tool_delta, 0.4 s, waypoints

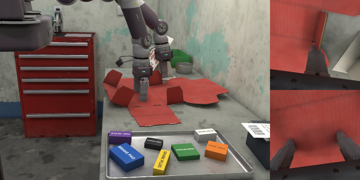R 31 344 970, 0 100 0, -23 0 97, 94. L 148 304 1131, 16 99 3, -22 0 97, 0. Base. Camera 358, 1 32 95, 100 -3 0

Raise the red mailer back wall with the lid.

R500499507500500500501 L541500459499499499503 B500500500
